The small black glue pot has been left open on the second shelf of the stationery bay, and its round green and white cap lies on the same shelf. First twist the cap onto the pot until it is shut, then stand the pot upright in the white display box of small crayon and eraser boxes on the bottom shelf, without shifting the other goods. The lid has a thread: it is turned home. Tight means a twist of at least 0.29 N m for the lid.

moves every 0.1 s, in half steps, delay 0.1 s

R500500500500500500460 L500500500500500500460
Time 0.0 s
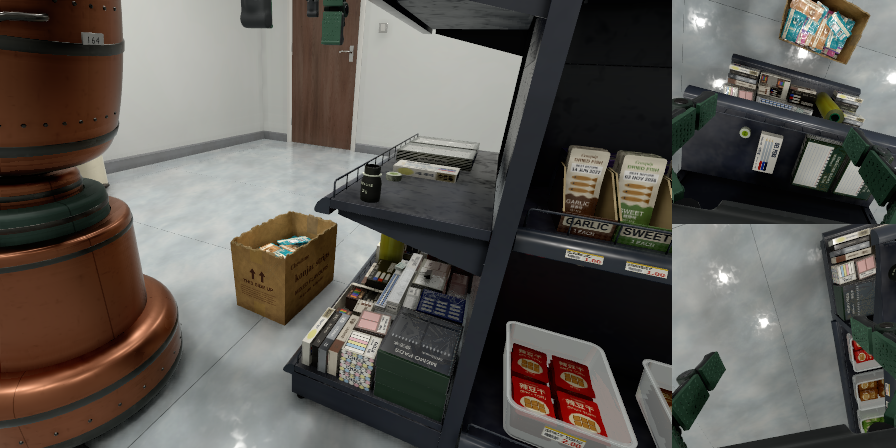C524 R493492350500600500539500592138e420461311 L493471492500600500540500592138e421400545

R502504504500504503460 L498504499500498500460
R504510511503510505460e508492509 L498514496498496499460
R506518521506518511460e512484516 L498526493500492497460
R508526531510524516460e516478522 L499536492500490497460
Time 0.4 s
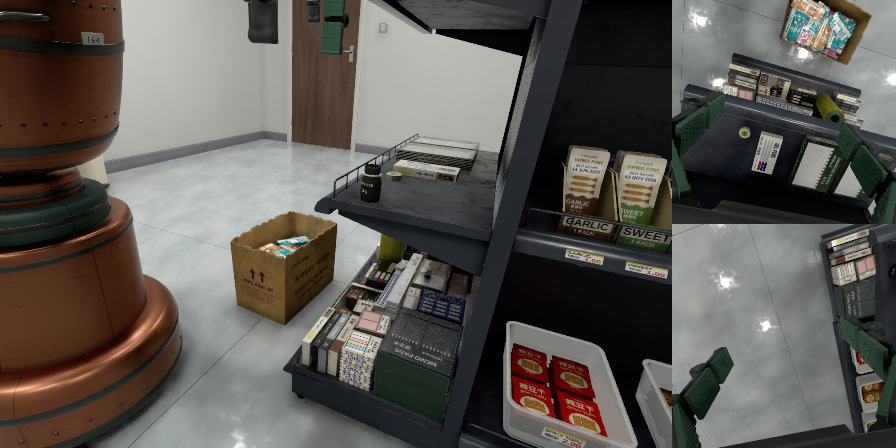C524 R493494352496600502545500589114e421459313 L493474491501600500537500593117e421400544

R509532538513530519460e519474527 L496546489498486496460
R511536542514532520460e517470526 L498554487498484496460
R511536542515534519468e517468523 L498560485497482495465
R511534542518534519500e514472523 L499564483498482493500
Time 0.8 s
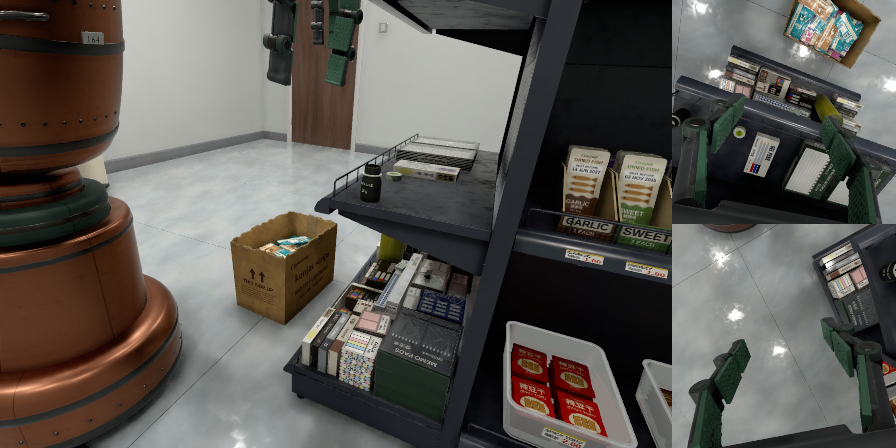C524 R495500359485598510559500580082e424456317 L492482489503600500529500596086e421400544

R513534540518534519500e513478522 L500568484498482493500
R513532540520534517500e510494522 L499568483498482493500
R513534540519534514500 L497568482498480493500
R513536540521534513500 L497568482498480493500
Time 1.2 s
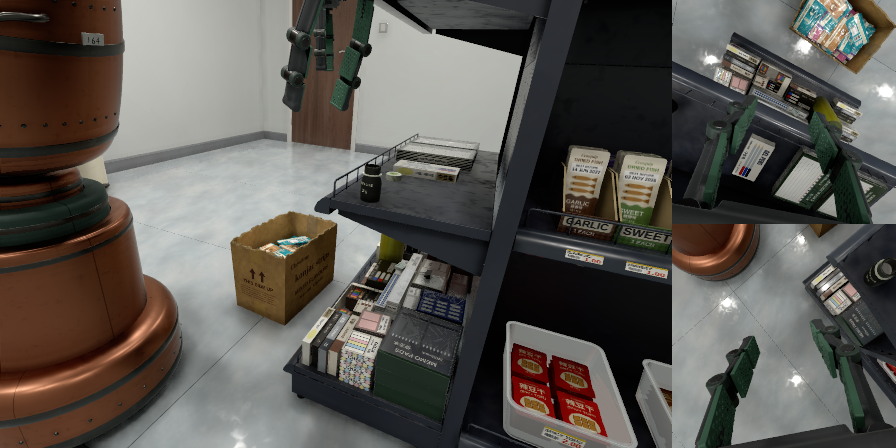C524 R497506367477594526576501565064e427451322 L492495486507600499518500598064e424403545

R513536540521534513500 L498566485498480493500
R514536542523534513500 L498566485498480493500
R514536542525534511500 L500568484500480494500
R514536542523536510500 L500570484500482494500
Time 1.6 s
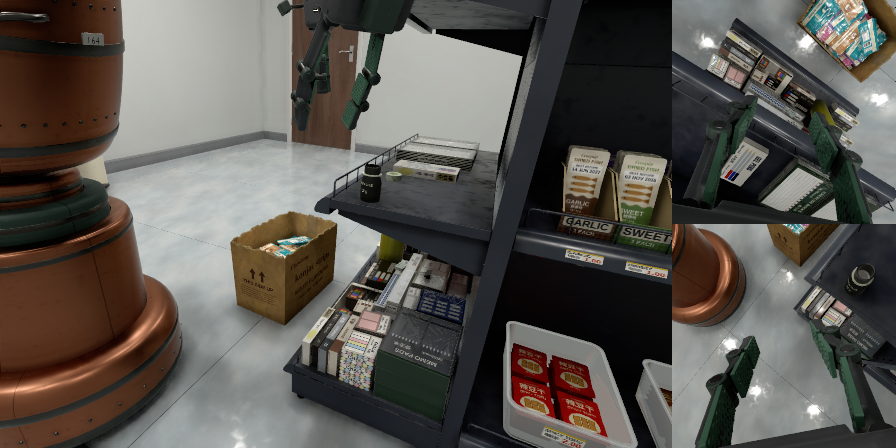C524 R500514375477586546590500544064e428459326 L492510483511599500503500600064e430414547

R514536542525534508500 L502568483500482494500
R514534539526534507500 L500566482498480493500
R515536534527534505500 L499566480501480493500
R518536531527534505500 L500568482501480493500
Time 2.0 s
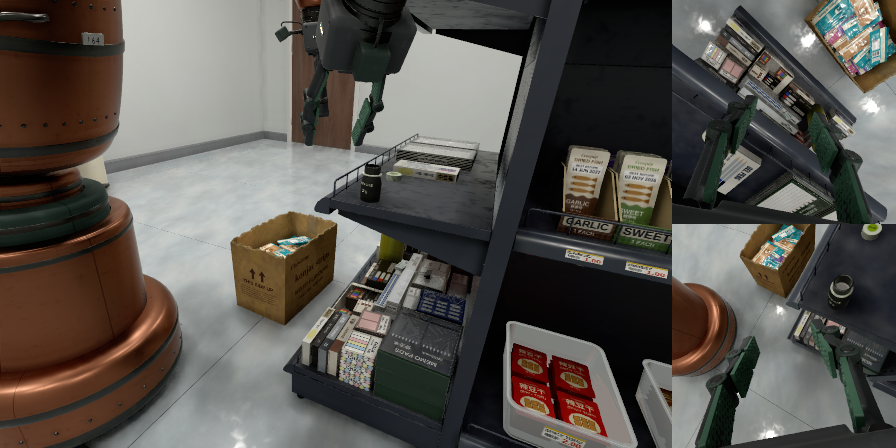C524 R503521383485576563597500523064e425468324 L492523480514599501490500599064e436433551

R518538531529532504500 L500566482501482493500
R519538530530532502500 L498566485501480493500
R520540526531530501500 L498566485501480493500
R523540520533530499500 L498568485501480493500
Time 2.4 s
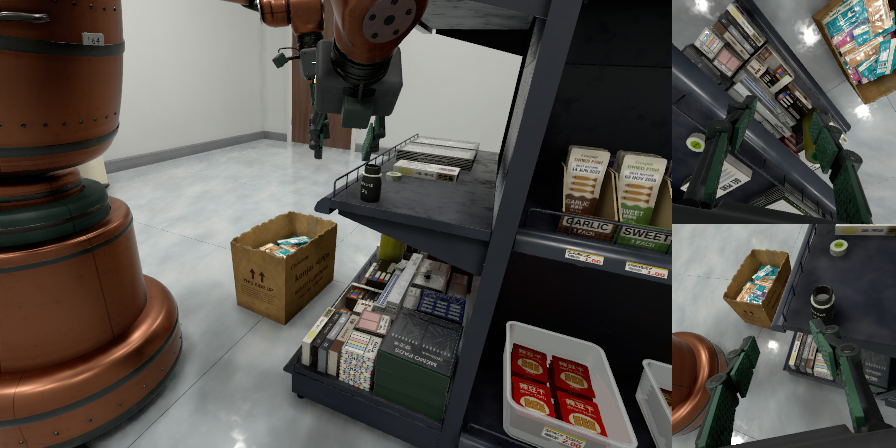C524 R507528389497562578600500503064e420480321 L492535476518598504477500597064e439452551

R525540520534530498500 L499566486502482494500
R525542517532530497500 L498562485502484494500
R525542514531528495500 L499552486501486496500
R522540511529526494500 L499546489501486496500
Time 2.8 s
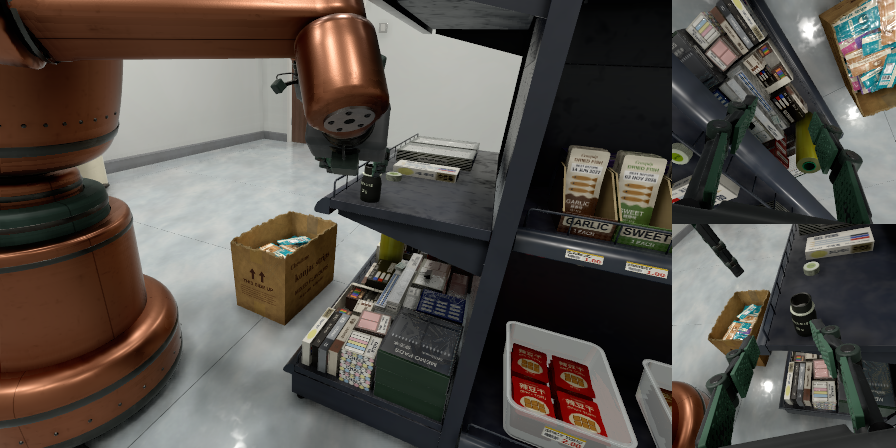C524 R511535392512547588599500487064e416489321 L492546474520598507468500595064e440464549

R519534509525522493500 L499536492501490496500
R514526505519518493500 L499528492500492497500
R509514502512510495500 L500518494
R504506501
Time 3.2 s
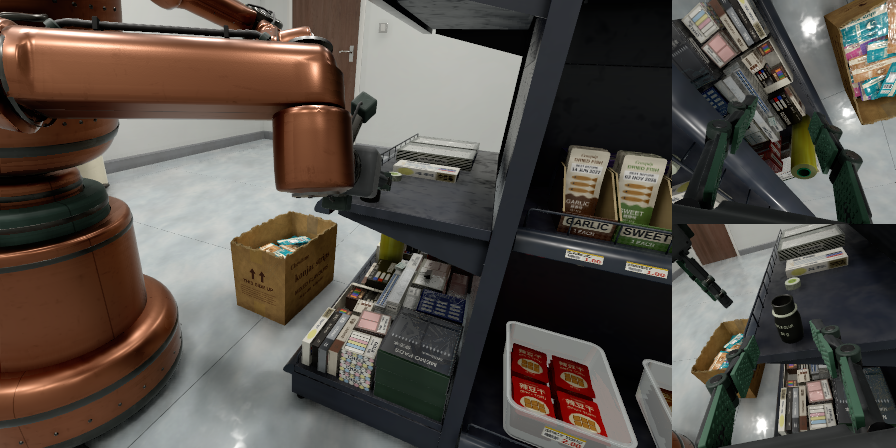C524 R514542393526532591596500473064e410500324 L492553472521597509461500592064e441474546

hold
hold
hold
R500502503
R502508515
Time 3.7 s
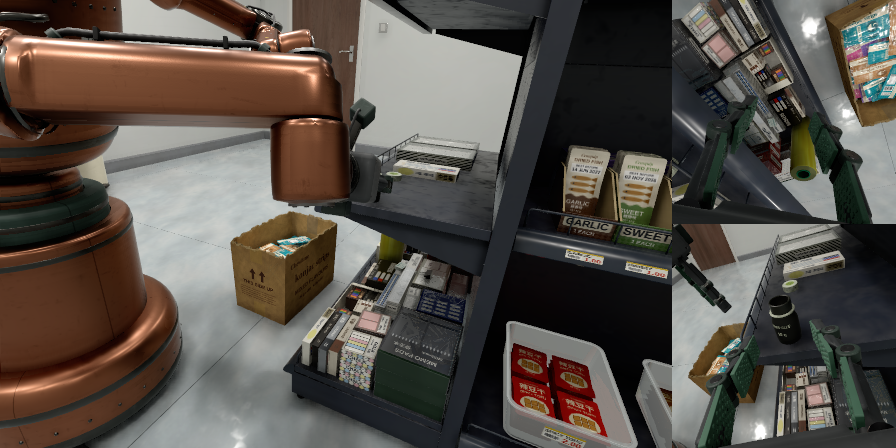C524 R515542393526531591596499473064e410500325 L492553472521597509461500592064e441474546

R509516532
R514522547499500502500
R519524551
R518524553
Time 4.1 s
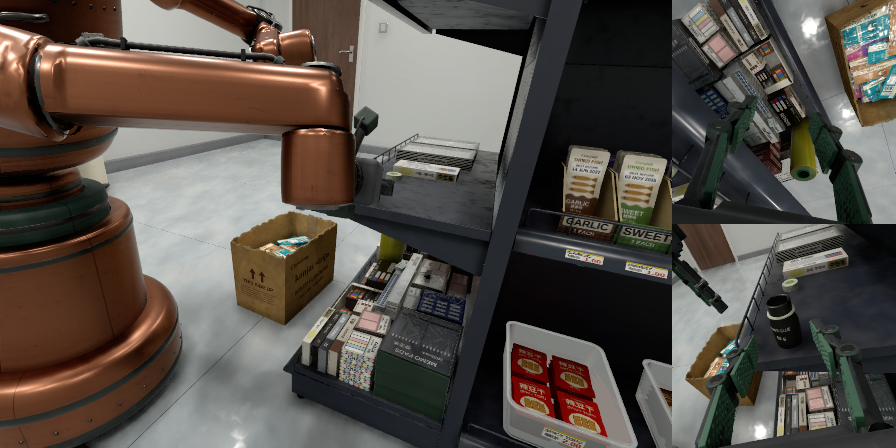C524 R517545400526531592596500473064e413500330 L492553472521597509461500592064e441474546

R517526550
R516522546
R512518537
R509510524
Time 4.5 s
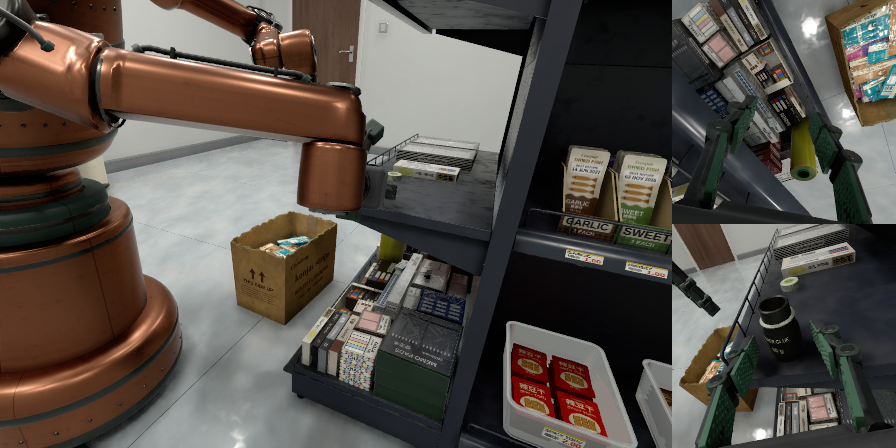C524 R520550410526531592596500473064e419496344 L492553472521597509461500592064e441474546

hold
R502500501
R500498500500502500460
R500500500500502500460
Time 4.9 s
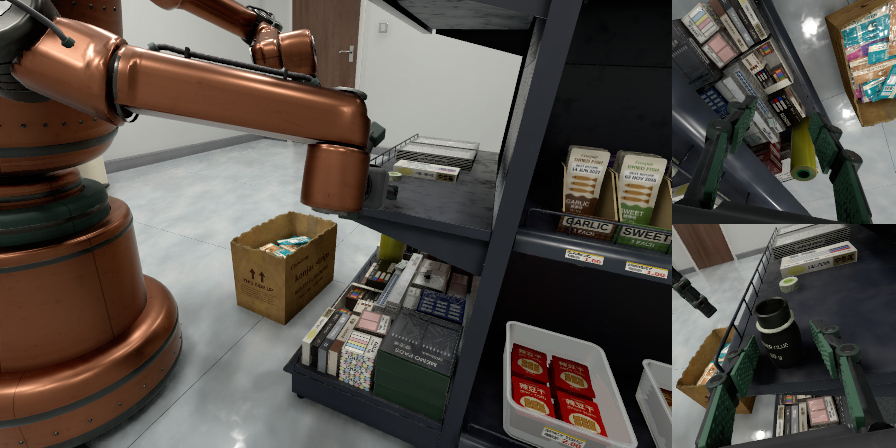C524 R520551411526531591596500473064e420495346 L492553472521597509461500592064e441474546

R498500499500500500460
R498498499500500500460
R499498502500500500460
R500500500500500500460
